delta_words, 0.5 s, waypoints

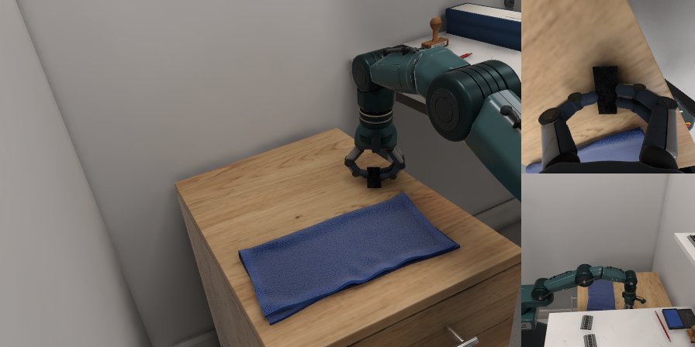R 150 516 807, -3 100 7, 98 4 -18, 21, tips 0 -20 108, 10 16 109, -10 16 109. Camera 524, -8 50 86, 99 15 0

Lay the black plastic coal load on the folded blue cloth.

R left 18 up 30 near 40 close 15t500506498i500495499m500495498
